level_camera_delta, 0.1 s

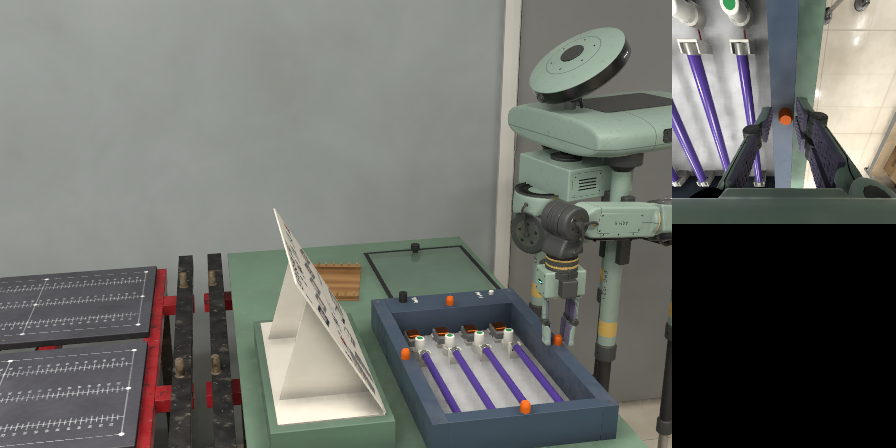R 433 767 1552, 0 100 0, 99 0 15, 30. Base. Camera 1675, -1 32 95, 100 2 0

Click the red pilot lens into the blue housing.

R500500500500500500506 B500500500
